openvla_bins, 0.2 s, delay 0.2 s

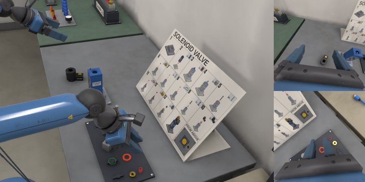R 0 162 777, 51 59 63, -5 75 -66, 27. L -312 -242 1041, 65 22 73, 47 64 -61, 94. Base. Camera 709, 7 -77 -63

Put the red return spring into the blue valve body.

131 140 129 117 129 118 74 128 128 128 128 128 128 255 128 128 128
